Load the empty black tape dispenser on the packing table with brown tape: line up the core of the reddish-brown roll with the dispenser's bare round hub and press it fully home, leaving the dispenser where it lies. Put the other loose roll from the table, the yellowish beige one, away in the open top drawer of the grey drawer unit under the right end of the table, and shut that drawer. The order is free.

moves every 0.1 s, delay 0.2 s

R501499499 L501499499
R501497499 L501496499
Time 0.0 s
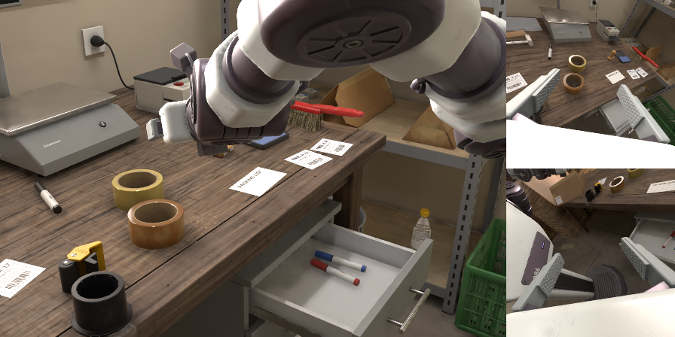C525 R622567470418548469481528594104e731565472 L478573447473542587595497531104e512506335

R501490499e500491500 L501489499e500491500
R501481499e500482500 L501481499e499482500
R500476499e500476500 L500476499e499476501
R500476499e499477501 L500476499e500477501
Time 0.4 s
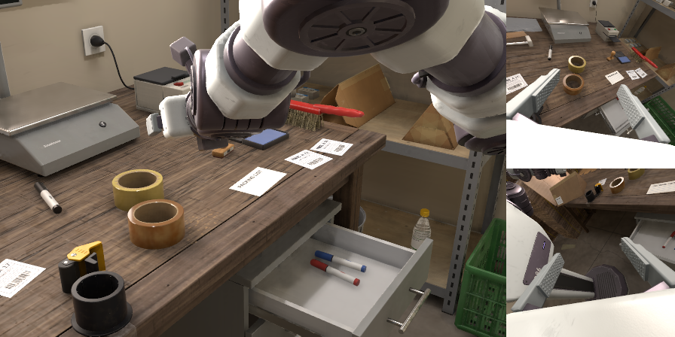C525 R622563470418548469481528594104e731561472 L478568447473542587595497531104e512502335

R501479499e500480500 L501479499e499480500
R501486499e500485499 L501486499e497486500
hold
hold
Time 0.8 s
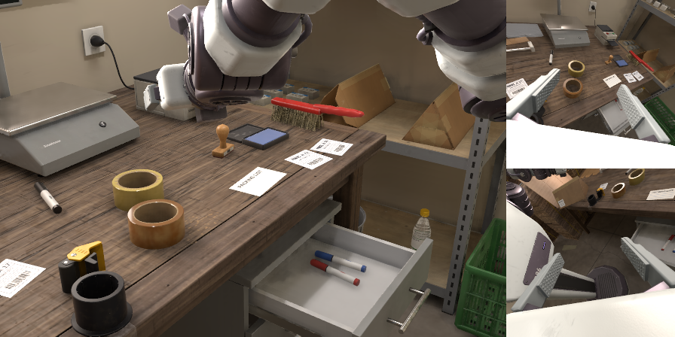C525 R622555470418548469481528594104e731553472 L478560447473542587595497531104e512494335

hold
hold
hold
L494504501498499499500
L486511503496497498500
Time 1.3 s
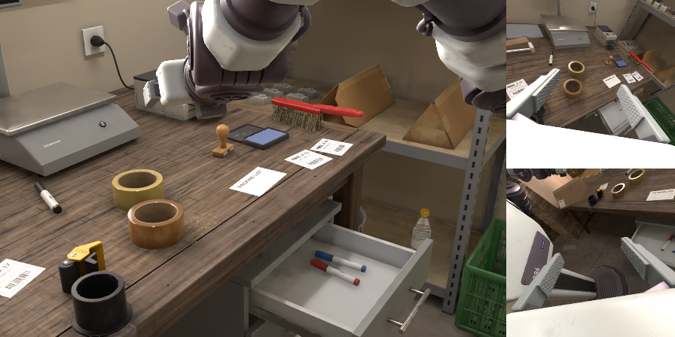C525 R622555470418548469481528594104e731553472 L478560447473542587595497531104e512494335

L474521506494494496500
L466528508491492494500
L460533509489491493500
L458534509488490493500
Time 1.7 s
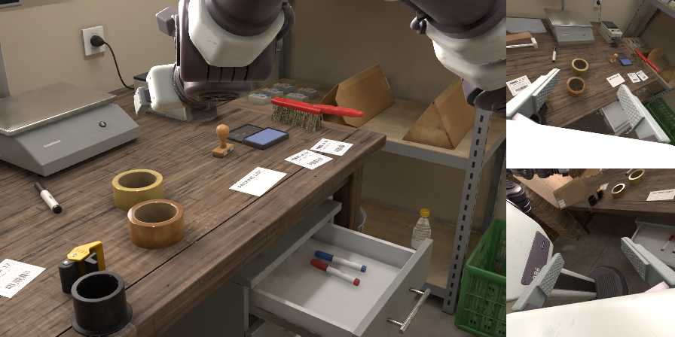C525 R622554470418548469481528594104e731553472 L470566449470549582593495537104e504493344

L460535509488490493500
L463536511488489492500
L472537513487489492500
L482538516487489492500
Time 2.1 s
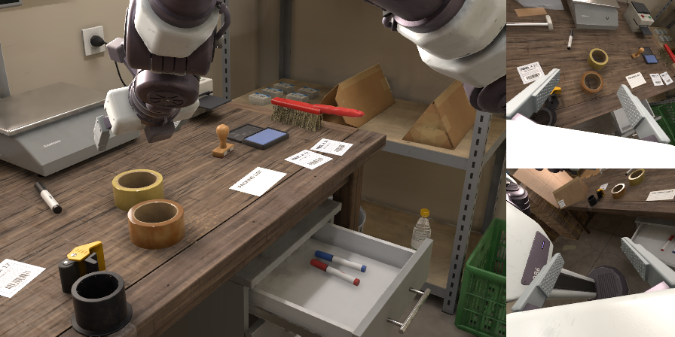C525 R622554470418548469481528594104e731553472 L453581454467565568587493550104e492496360

L494538520486489492500
L505536522487489493500
L515532521488490493500
L521527519490491494500e482563529
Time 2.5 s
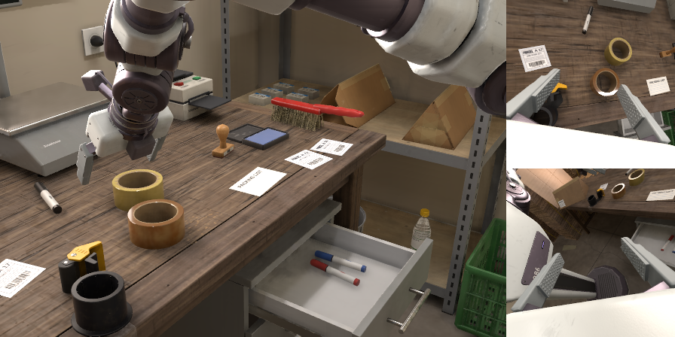C525 R622554470418548469481528594104e731553472 L446597461467580549577493563104e481507377

L523523517491492495500
L521520514492493496500e493587531
L520519512493494496500e500572535
L520515515494496496500e503542539
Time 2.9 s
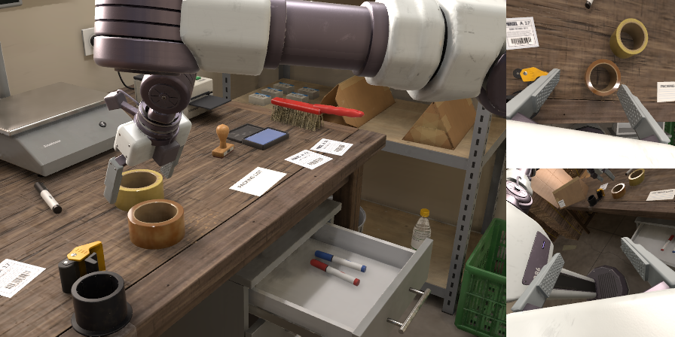C525 R622554470418548469481528594104e731553472 L454609470469589534568496573104e476536388

L518513513494497497500e503520535
L513508510496497498500e502503527
L508505505e501498516
L503501501499499500500e500498507
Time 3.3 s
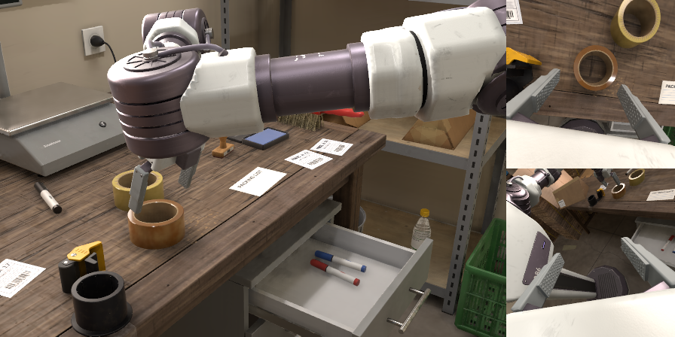C525 R622554470418548469481528594104e731553472 L461616475472593524563499577104e477546401

hold
hold
hold
hold
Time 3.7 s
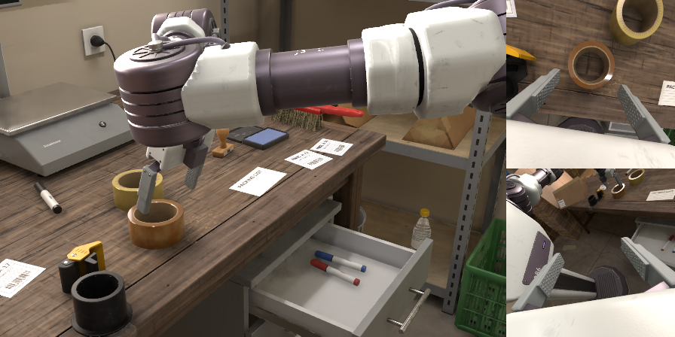C525 R622554470418548469481528594104e731553472 L462617476472593522562500578104e477546402

hold
hold
L501498498
L502498498
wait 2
L501500499
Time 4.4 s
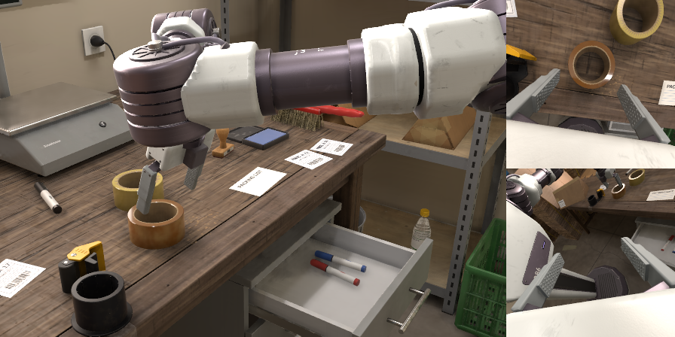C525 R622554470418548469481528594104e731553472 L462616476472593522562500578104e477545402

L500508499
L500519500e501503503
L499530501e501506503
L497534503
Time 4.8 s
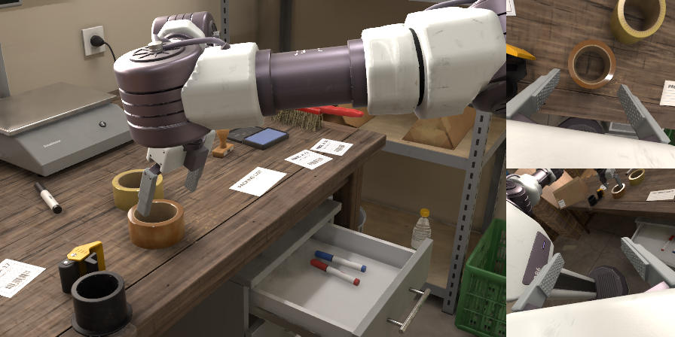C525 R622554470418548469481528594104e731553472 L462620476472594522562500578104e477546402

L492529505
L487518509
L486507511
L487502511
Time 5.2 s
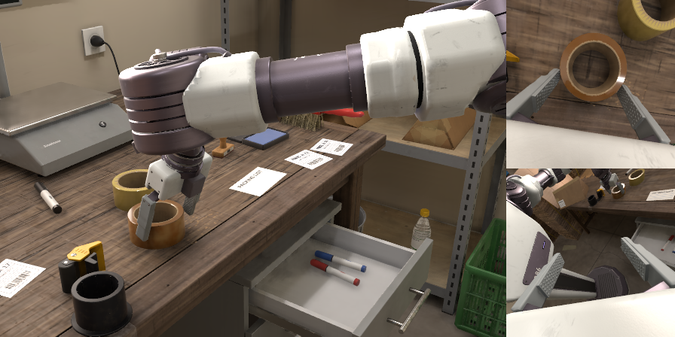C525 R622554470418548469481528594104e731553472 L459632478472594522562500578104e478550405

L492499506
hold
hold
L501498499500500500481
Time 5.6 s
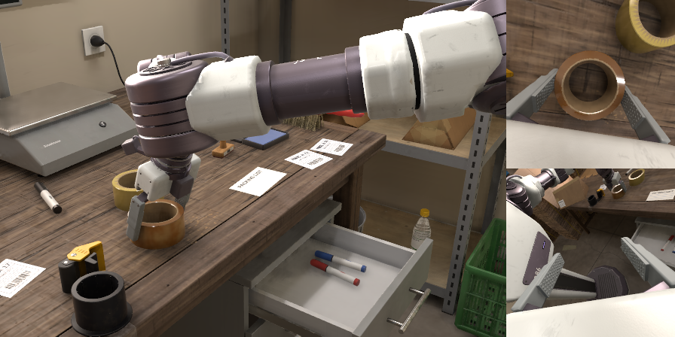C525 R622554470418548469481528594104e731553472 L455633481472594522562500578104e478552407

hold
hold
hold
hold
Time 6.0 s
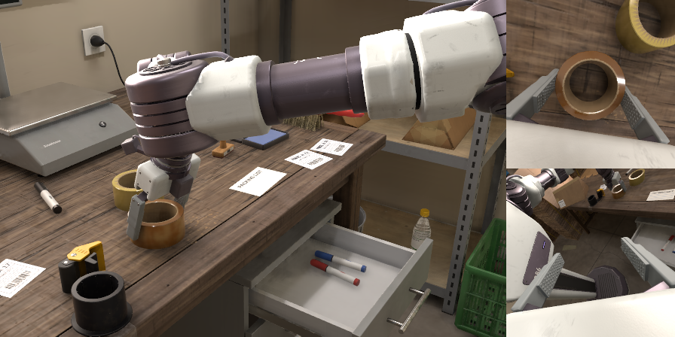C525 R622554470418548469481528594104e731553472 L455633481472594522562500578101e478552407

hold
L501490498500499500500
L500479496500498500500
L499464493500496500500
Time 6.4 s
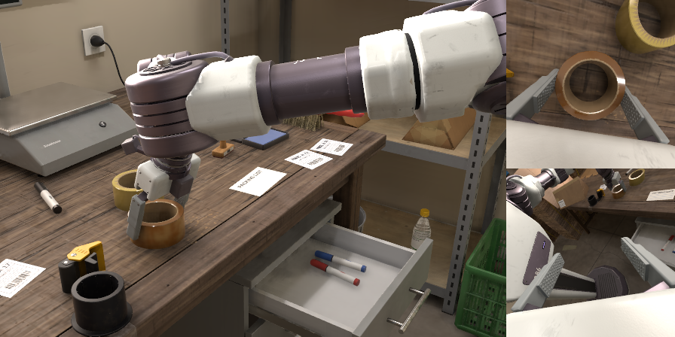C525 R622555470418548469481528594104e731553472 L455632481472594522562500579101e478551407

L499455489500495500500
L496455476500494500500e495476485
L493464462500493500500e495474473
L490479450500493500500
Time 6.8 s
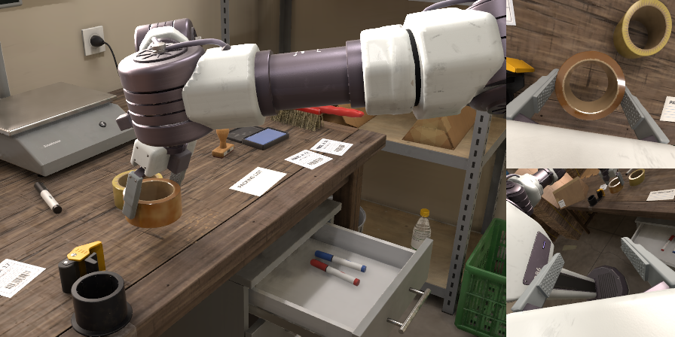C525 R622554470418548469481528594104e731553472 L454616476471594520556500583101e476544404

L489492444500493500500
L489497442500493500500
L490498443500494500500
L489498443500494500500
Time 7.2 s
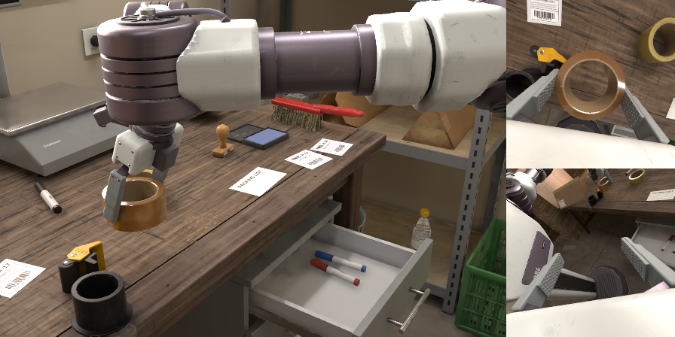C525 R622554469418548469481528594104e731553472 L449611455469593517548500588101e476532385

L490499444500494500500
L491502449500494500500e512476468
L492507456500495500500
L494510469500496500500
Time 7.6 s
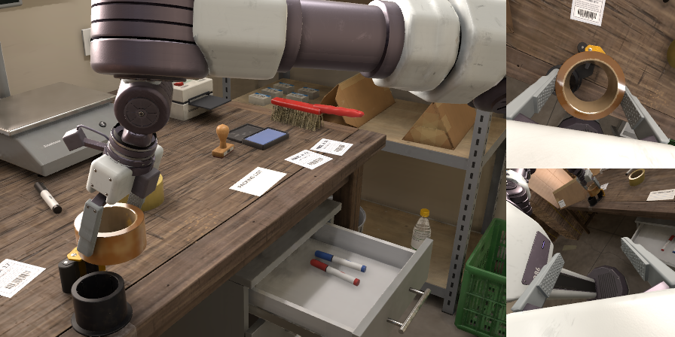C525 R622554470418548469481528594104e731553472 L445612433467593514540500592101e481518369

L497510480
L499506491500499500500
L500501496
hold
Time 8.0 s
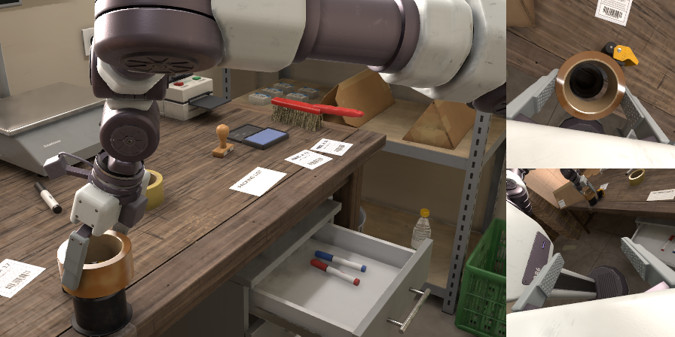C525 R622554470418548469481528594104e731553472 L443616424467593513537500593101e483516365

hold
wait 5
L502499500
hold
hold
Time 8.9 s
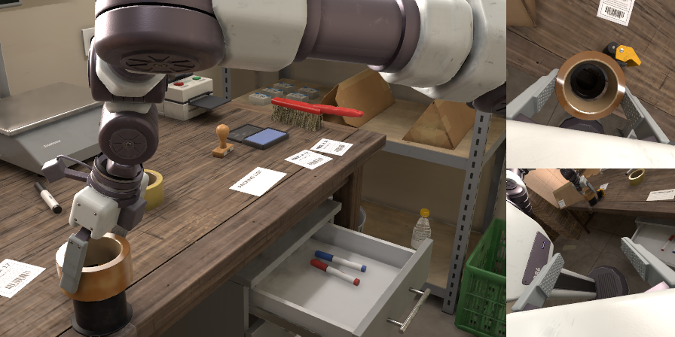C525 R622554470418548469481528594104e731553472 L443616423467593513536500593101e483516365

hold
L501500498
L500502498
L500504498
L501505499
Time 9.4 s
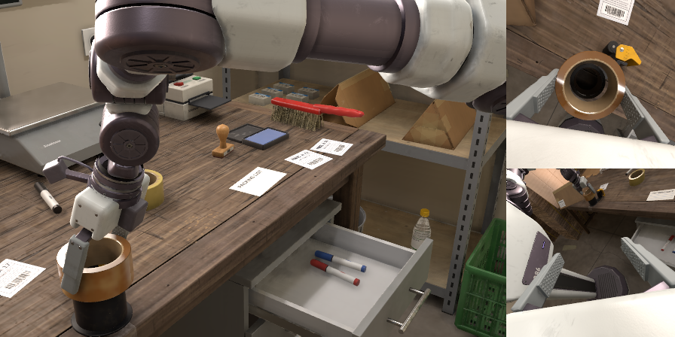C525 R622554470418548469481528594104e731553472 L443617423467593513536500593101e482516365

L501508499
L501510499
L501513499
L501515499
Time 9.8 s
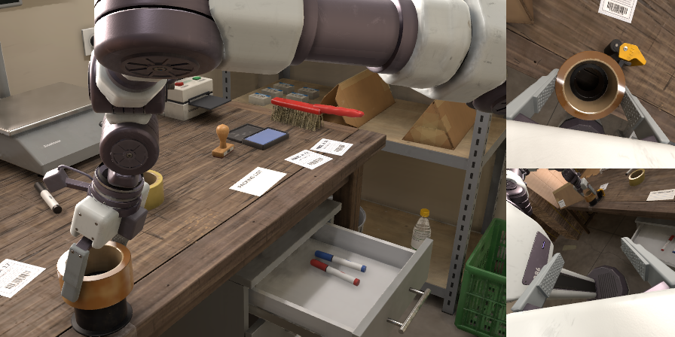C525 R622554470418548469481528594104e731553472 L443621423467593513536500593101e482517366

L501516500
L501516499
L501513499
L502509499
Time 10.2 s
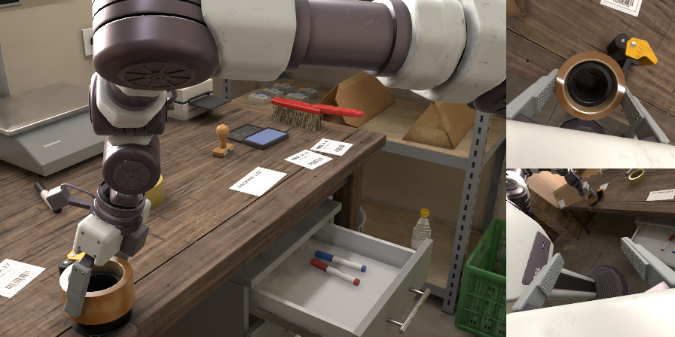C525 R622554470418548469481528594104e731553472 L443628423467593513536500593101e480520369

L501505499
L501504499
L501503499
L501503499
